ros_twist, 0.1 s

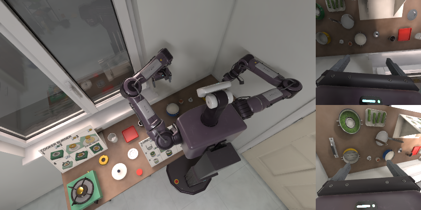R 401 -390 1119, 9 36 -93, -29 90 32, 110. L 505 80 1266, 0 0 -100, 0 100 0, 110. Base. Camera -168 274 2118, 51 -10 -85, -33 -94 -8

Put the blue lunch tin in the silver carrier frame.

right_twist: {linear: {x: 0.059, y: 0.174, z: -0.171}, angular: {x: 0.38, y: -0.08, z: 0.49}}
right_gripper: {position: 0.110}
left_twist: {linear: {x: 0.000, y: 0.000, z: 0.000}, angular: {x: 0.00, y: 0.00, z: 0.00}}
left_gripper: {position: 0.110}
cmd_vel: {linear: {x: 0.000, y: 0.000}, angular: {z: 0.00}}
